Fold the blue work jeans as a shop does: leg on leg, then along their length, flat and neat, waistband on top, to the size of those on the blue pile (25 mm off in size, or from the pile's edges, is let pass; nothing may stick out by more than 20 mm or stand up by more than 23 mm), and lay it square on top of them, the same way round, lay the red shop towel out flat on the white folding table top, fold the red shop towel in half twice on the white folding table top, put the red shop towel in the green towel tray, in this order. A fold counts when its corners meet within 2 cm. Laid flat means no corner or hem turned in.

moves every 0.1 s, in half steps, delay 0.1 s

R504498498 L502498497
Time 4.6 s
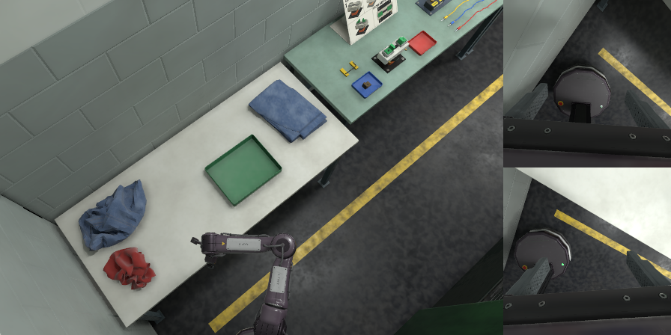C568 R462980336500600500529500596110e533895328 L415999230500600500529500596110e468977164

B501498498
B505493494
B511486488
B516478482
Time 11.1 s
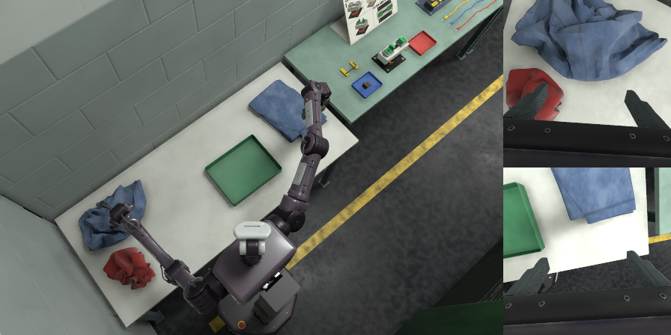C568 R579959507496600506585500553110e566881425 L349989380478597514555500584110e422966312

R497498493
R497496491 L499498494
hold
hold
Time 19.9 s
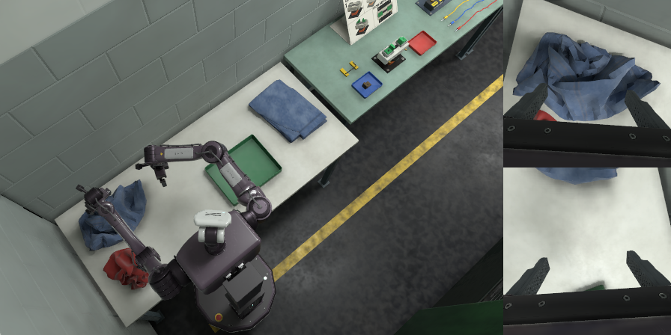C568 R391992436495600498468500595110e466900426 L320989399479597515560500580110e390966327

L494518477502502501500
L483542454502506501500
L478550444502506501500
L479548442502506501500
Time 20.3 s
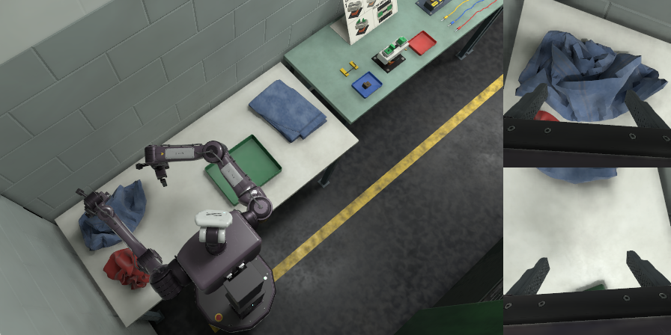C568 R391992436495600498469500595110e466900426 L318994394479597516561500579110e392968324

L480548443501506503500
L484544453501506503500
L492526473
L500508490
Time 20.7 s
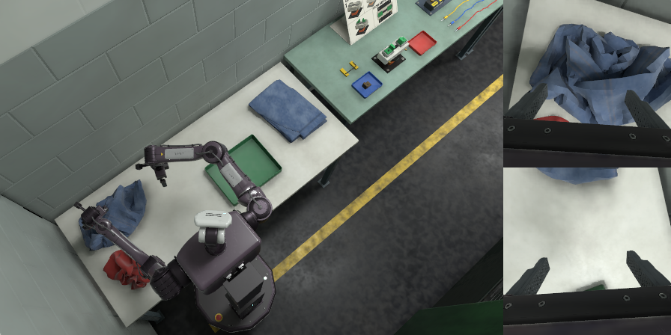C568 R391992436495600499469500595110e466900426 L313999382479596518565500576110e396972318

hold
hold
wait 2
L504496501
L506494502
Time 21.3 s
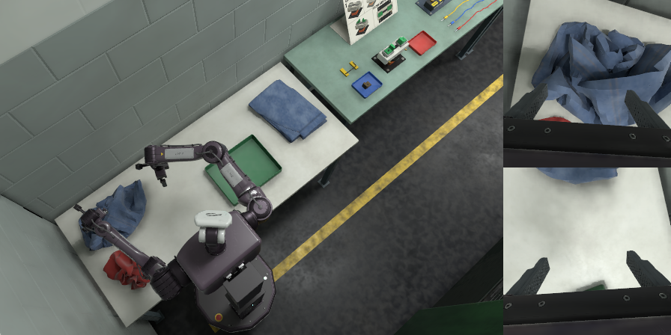C568 R391992436495600498468500595110e466900426 L313999381479596518565500576110e396972318

hold
hold
hold
R506498499 L504498501
R509498501 L508498503 B501501501
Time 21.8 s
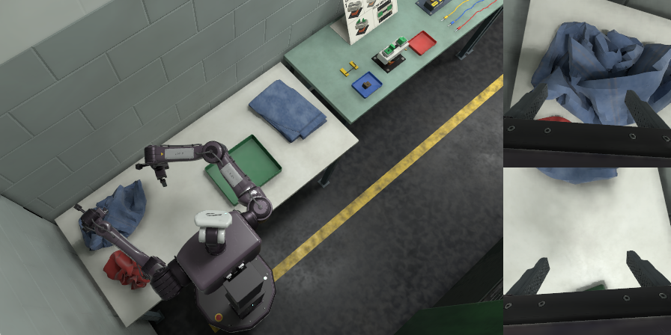C568 R391992436495600498468500595110e466900426 L313999381479596518565500576110e396972318

R515498503 L513498506500502500500 B502503502
R519500503500502500500 L516498508 B503505504
R524500507 L521500512500502500500 B504506505
R529498507500502500500 L524500514500502500500 B504507506
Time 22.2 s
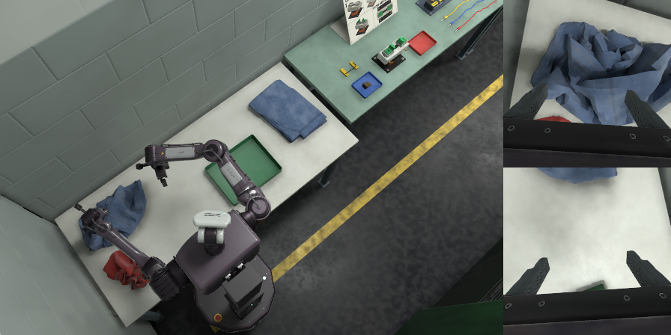C568 R392992436495600498468500595110e466900428 L314999381479596518565500576110e395973317

R535498509500504500500 L528498516500504500500 B505508507
R541498511500504500500 L533496520 B506510508
R543498512500504500500 L538498523500504500500 B507511509
R544498513500504500500 L539500524500504500500 B507512509
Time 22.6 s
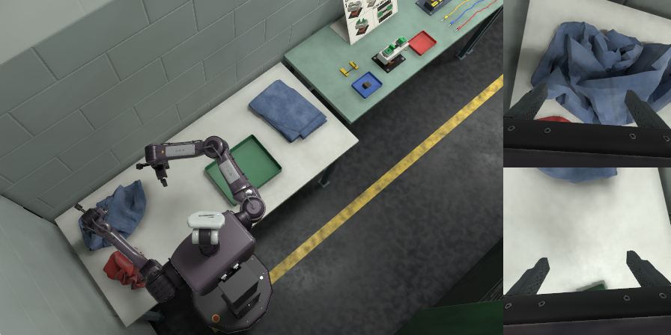C568 R392992437495600499469500595110e466899431 L314999382479596518565500576110e393974315

R547498513500504500500 L539498524500504500500 B508512510
R551498513500504500500 L541498525500504500500 B508513511
R553500514500504500500 L543498526500504500500 B508513511
R553500514500504500500 L543498526500504500500 B508513511
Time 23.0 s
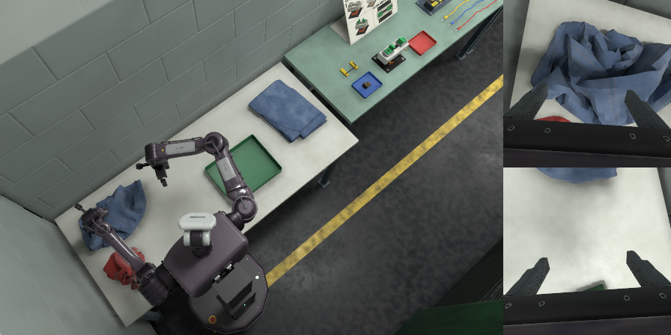C568 R392992436495600499469500595110e466899435 L314999382479596518565500576110e390975311

R551498513500504500500e535494512 L543498526503504499500 B508513511
R550498515500504500500 L543498526503506499500 B508513511
R549498514500504500500 L541498525500506500500 B508513510
R547500513500504500500 L538500523 B508512510
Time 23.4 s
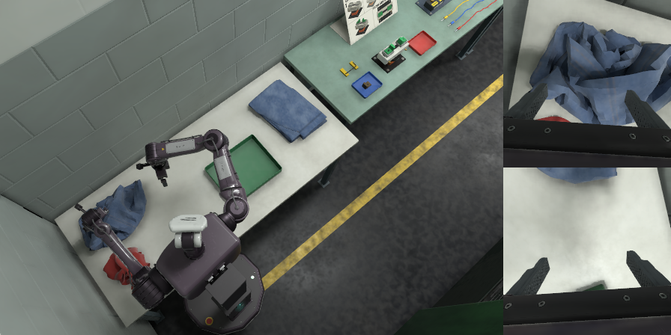C568 R392992436495600499468500595110e466898438 L314999382479596519566500576110e386975307

R543500512500504500500 L536500522500504500500 B507511509
R539498510498504499500 L534498521 B506511509
R538498509 L531498519500502500500 B506510508
R532498507500502500500 L524498514500504500500 B505508506
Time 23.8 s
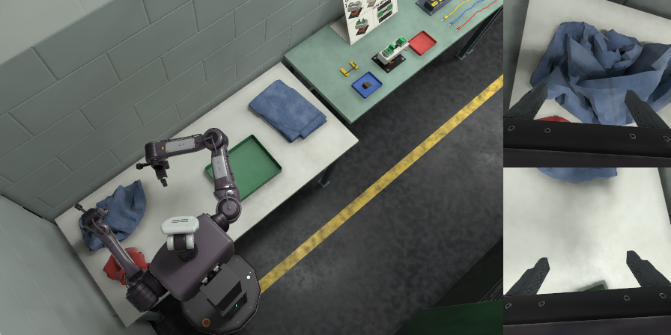C568 R392992436495600498468500595110e466898439 L314999382479596518565500576110e381976303

R526498508 L521498512 B504507505
R523500506501502498500 L519498511 B503505505
R516500501 L513498506 B503504504
R510498500500502500500 L508498503
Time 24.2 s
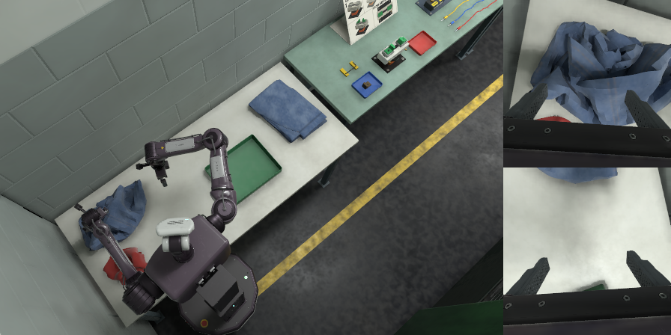C568 R392992436496600499468500595110e465898439 L313999381479596518565500576110e378976301

hold
hold
R497498498
R471502497
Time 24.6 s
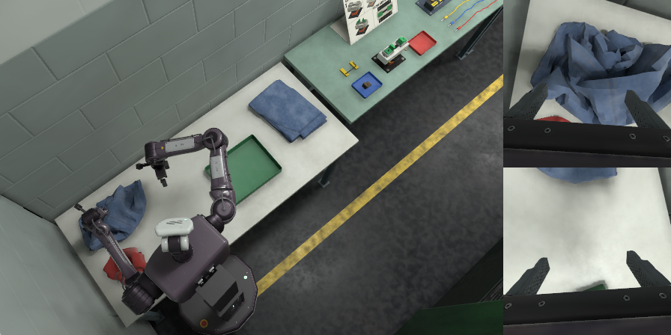C568 R391992436495600498469500595110e465898439 L314999382479596518565500576110e378976301

R443508495501500498500
R428514492502498497500
R426514488
R429514491
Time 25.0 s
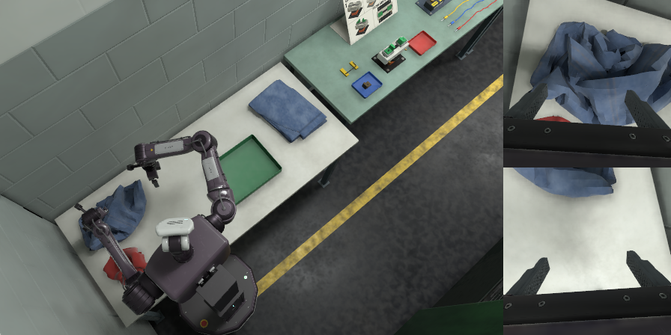C568 R379994436497600499468500595110e453900437 L314999382479596518565500576110e378976301

R431512494501500498500
R433512496
R430514496
R429516498501498498500
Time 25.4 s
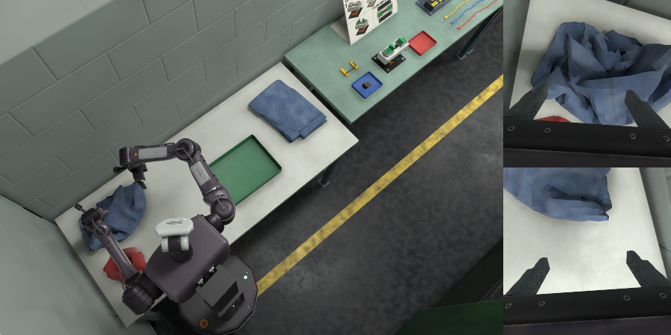C568 R363997435498600499468501595110e436903430 L314999382479596518565500576110e378976301

R430514496
R438510495503500499500
R451512498503500499500e419530406
R458506498e429536398 Le497498505
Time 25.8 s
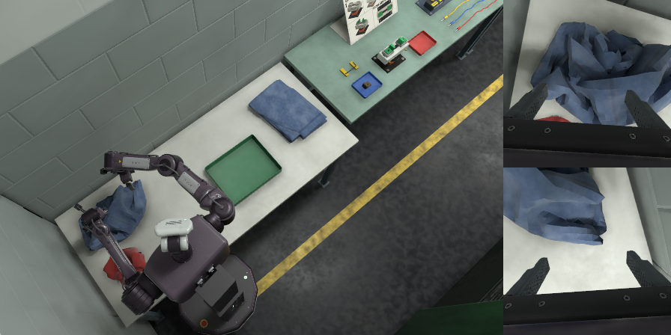C568 R348999434500600499467501595110e419908415 L313999382479596518565500576110e378976301

R475494498
hold
hold
hold
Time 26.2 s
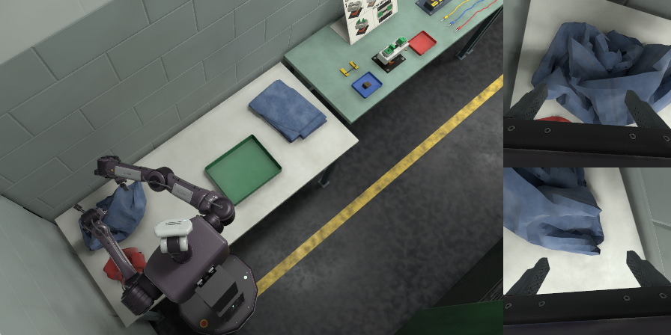C568 R342999434500600500467500594110e409912402 L313999381479596518565500576110e378976301

hold
hold
R509498494
R511498495
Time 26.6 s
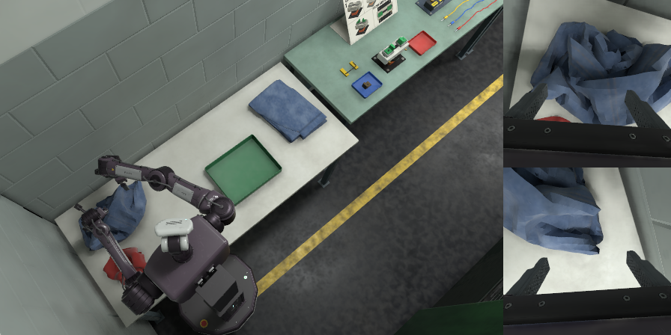C568 R343999435500600500467500594110e410912402 L313999381479596518565500576110e378976301

hold
hold
hold
hold
R512498496 L504498501 B500500501
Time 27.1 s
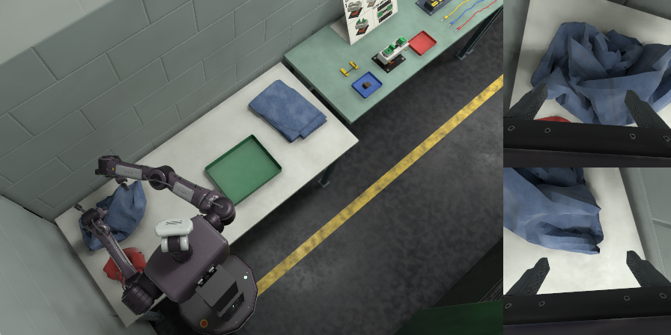C568 R343999435500600500467500594110e410912403 L313999381479596518565500576110e378976301

R517498500 L508498506500502500500 B501501503
R523498506500502500500 L512498511 B502501506
R528498509500504500500 L514500515500504500500 B502501509
R534500511500506500500 L518500517500504500500 B503501511
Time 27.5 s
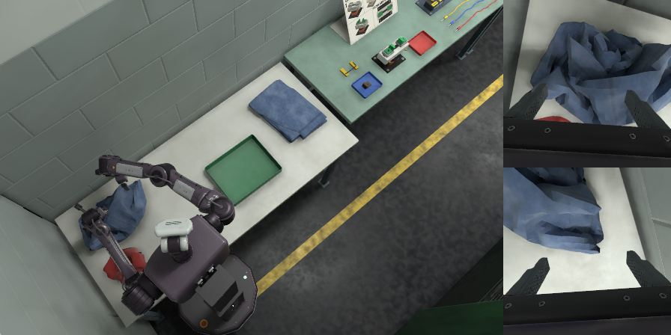C568 R343999435500600500467500594110e411911407 L314999382479596518565500576110e378976301

R537498513500506500500 L524498521500506500500 B504501513
R542498516500506500500 L528498526500506500500 B504502516
R545498519500508500500 L529498529500506500500 B505502518
R547498520500508500500 L531498529500508500500 B505502519
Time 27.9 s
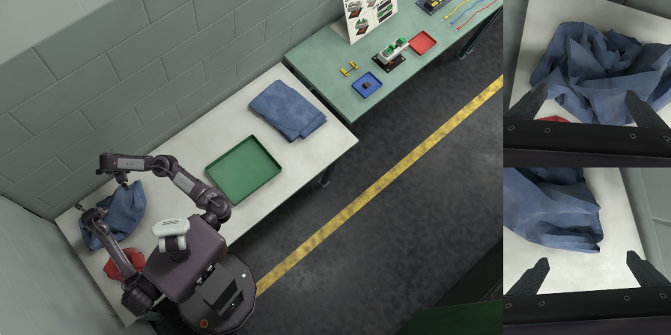C568 R344999435500600500467500594110e413907419 L314999382479596518565500576110e377975300

R549498524500508500500 L532498531502508501500 B505502520
R554498524500508500500 L535498534502508501500 B506503521
R554496524500508500500 L537498535500510500500 B506503522
R551498525500510500500 L534498535500510500500 B506503523
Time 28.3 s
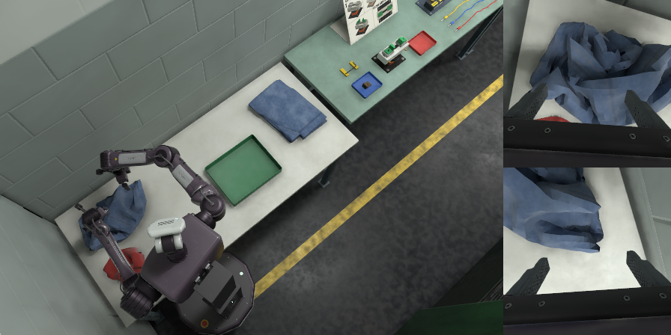C568 R344999435500600500467499594110e414906425 L314999382479596518565500576110e376975299

R552500523498510499500 L535498534500508500500 B506502523
R552498523498508499500e535492526 L535498534500508500500 B506502522
R550498522500508500500 L534498532501510498500 B505502521
R549498521500508500500 L532498531501508498500 B505503520
